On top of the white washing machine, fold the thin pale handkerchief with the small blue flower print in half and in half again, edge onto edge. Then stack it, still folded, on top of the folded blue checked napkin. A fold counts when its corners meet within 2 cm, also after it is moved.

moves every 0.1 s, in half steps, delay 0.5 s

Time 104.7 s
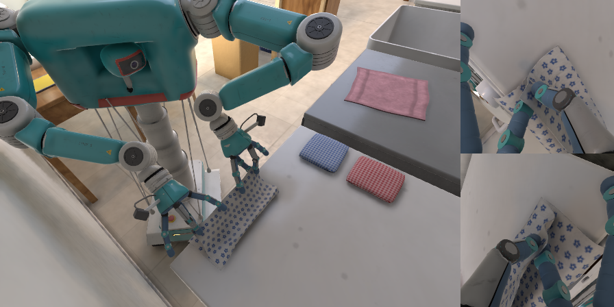C550 R473632305558557442477580555000t500497624i575500622m500503627r425500622e373584350 L508632345550578463570438465000t500502624i575500622m500493627r425500622e546566385

hold
R490504505502502504500 L486504507e491504486
R482512508505504507500 L475512513
R478518507508504509500 L472520513
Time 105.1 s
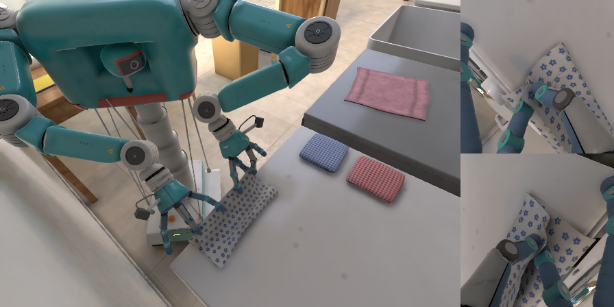C550 R472634306555562443474577558000t500497624i575500622m500503627r425500622e374583350 L507634346550579464571439465000t500502624i575500622m500493627r425500622e546567385

R479522506508502509500 L475522510
R486522507508500509500 L482522508
R488520505505498510500 L488520505
R492514503 L492514503
R496510502 L497508503
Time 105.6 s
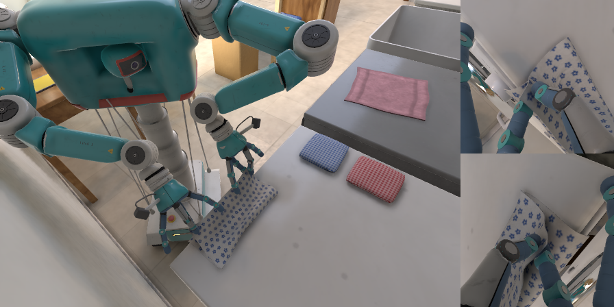C550 R471635307552564443473575560000t500497624i575500622m500503627r425500622e373584350 L504636347550579464571439465000t500502624i575500622m500493627r425500622e544568382

hold
hold
hold
hold
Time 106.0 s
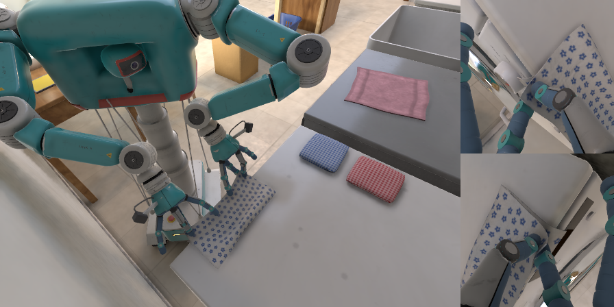C550 R467640308548570447469570564000t500497624i575500622m500503627r425500622e373584350 L500640348550579464571439465000t500502624i575500622m500493627r425500622e541574379

Rt500527478i501500500m500458463r499500500 Lt500473478i501500500m500541462r499500499
Rt500514488i507500497m500472479r493500497 Lt500486488i507500496m500527478r492500496
Rt500493498i513500493m500496492r487500493 Lt500509498i514500492m500501492r483500490
Rt500480501i515500491m500514496r485500491 Lt500520499i515500490m500486496
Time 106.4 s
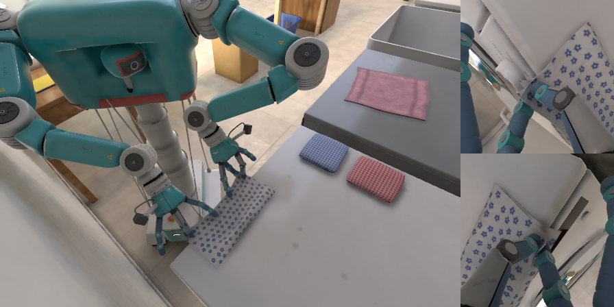C550 R466642308547570447467570564000t500497624i575500622m500503627r425500622e372585350 L500642349550579464571439465000t500502624i575500622m500493627r425500622e540575379

Rt500482500i513500491m500522498r487500491 Lt500521500m500483497r489500492
Rt500485500i510500492m500524498r490500492 Lt500516501i509500493r492500494
Rt500495499m500513500 Lt500505501i505500496m500492501
Rt500499500m500504500 Lm500498501
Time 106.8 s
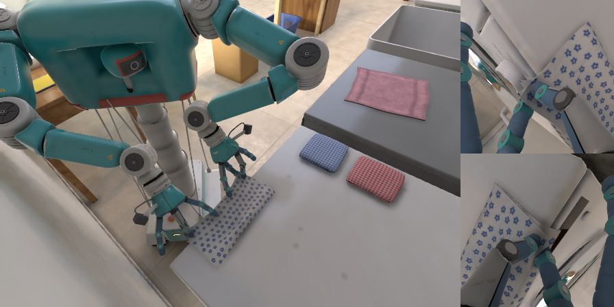C550 R466642308547570447467570564000t500496624i577500621m500503627r423500621e372585350 L500642349550579464571439465000t500502624i577500621m500493627r423500621e541575379

Rt500502500i501500499m500499501r499500499 L499498502i502500498
Li502500499
R499500502 L500500500
hold
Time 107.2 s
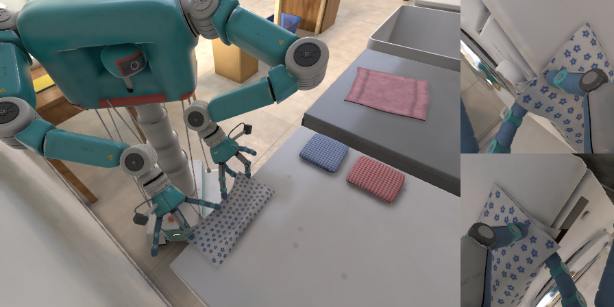C550 R466642308547571447467570564028t500478623i593500611m500519623r407500611e372585350 L500642349550579464571439465030t500522622i592500612m500479622r407500611e541575379

R497500503 L499500504
R493500508502504501500 L492500509
R487500512505510504500 L488498514
R483496517508512507500 L483498517502500501500
R481490515510510506500 L480494517505500504500
